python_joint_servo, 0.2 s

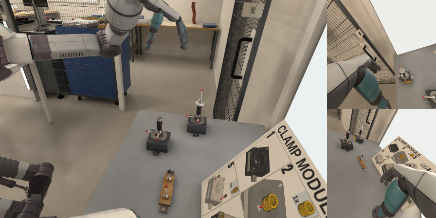R joints 8 68 51 120 83 -80 1, 547 -558 123, 0 1 -100, 97 23 0, 85, tips 21 6 153, 34 110 155, 9 111 155. L joints 120 21 -48 100 52 -115 56, 774 14 335, 0 0 -100, -100 0 0, 119, tips 21 14 152, 30 -130 154, 6 -130 154. Torso joints 285. Base. Camera 582 -694 496, 22 83 -52, 97 -24 3
right.servo_j([0.133, 1.192, 0.889, 2.091, 1.441, -1.392, 0.013])
right.gripper.move(0.085)
right.move_thumb(0.021, 0.006, 0.153)
right.move_index(0.034, 0.110, 0.155)
right.move_middle(0.009, 0.111, 0.155)
left.servo_j([2.101, 0.367, -0.841, 1.753, 0.900, -2.003, 0.972])
left.gripper.move(0.119)
left.move_thumb(0.021, 0.014, 0.152)
left.move_index(0.030, -0.130, 0.154)
left.move_middle(0.006, -0.130, 0.154)
torso.move(0.285)
base.move(0.000, 0.000, 0.000)

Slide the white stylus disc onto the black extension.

right.servo_j([0.113, 1.137, 0.910, 2.057, 1.397, -1.400, -0.037])
right.gripper.move(0.089)
right.move_thumb(0.021, 0.003, 0.153)
right.move_index(0.034, 0.113, 0.155)
right.move_middle(0.009, 0.113, 0.155)
